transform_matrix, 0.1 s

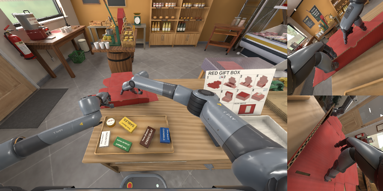R 677 118 848, 34 1 -94, 3 100 2, 71, tips 17 -13 122, 29 105 124, 6 44 75, -13 40 67. L 541 238 880, 21 2 -98, -97 -11 -21, 2, tips 17 -40 122, 25 -62 122, 6 -57 125, -14 -58 121. Base. Head 0 46. Camera 131 0 1378, 70 0 -72, 0 -100 0
right matrix: -0.938 0.034 0.344 0.677 0.040 0.999 0.011 0.118 -0.343 0.024 -0.939 0.848; gripper: 0.071; thumb: 0.017 -0.013 0.122; index: 0.029 0.105 0.124; middle: 0.006 0.044 0.075; ring: -0.013 0.040 0.067
left matrix: 0.109 -0.971 0.212 0.541 -0.994 -0.108 0.020 0.238 0.004 -0.213 -0.977 0.880; gripper: 0.002; thumb: 0.017 -0.040 0.122; index: 0.025 -0.062 0.122; middle: 0.006 -0.057 0.125; ring: -0.014 -0.058 0.121
base: 0.000 0.000 0.000
head: -0.001 0.801

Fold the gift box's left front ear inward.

right matrix: -0.938 0.034 0.344 0.674 0.040 0.999 0.011 0.118 -0.343 0.024 -0.939 0.848; index: 0.029 0.106 0.123
left matrix: 0.111 -0.971 0.211 0.537 -0.994 -0.110 0.019 0.238 0.005 -0.212 -0.977 0.880; gripper: 0.000; thumb: 0.019 -0.057 0.115; index: 0.025 -0.059 0.121; middle: 0.006 -0.044 0.119
